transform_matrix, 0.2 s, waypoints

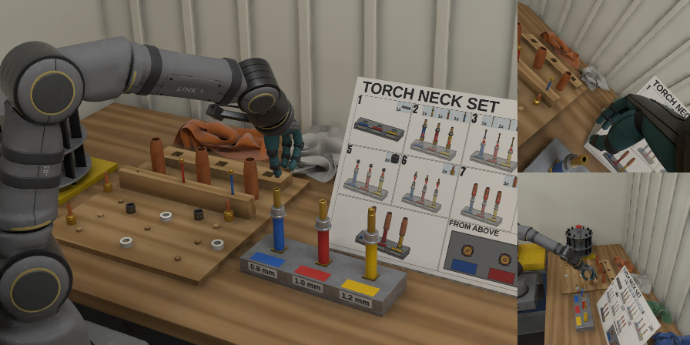R 490 -153 168, 3 6 -100, 100 -1 3, 19, tips 12 24 104, 18 55 105, 3 55 105. Base. Camera -610 -789 792, 76 47 -45, 51 -86 -5
matrix: 0.005 1.000 0.030 0.490 0.998 -0.007 0.063 -0.153 0.063 0.030 -0.998 0.168; gripper: 0.019; thumb: 0.012 0.024 0.104; index: 0.018 0.055 0.105; middle: 0.003 0.055 0.105
base: 0.000 0.000 0.000

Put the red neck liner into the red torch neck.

matrix: 0.005 1.000 0.018 0.510 0.999 -0.006 0.041 -0.075 0.041 0.018 -0.999 0.162; index: 0.017 0.055 0.105
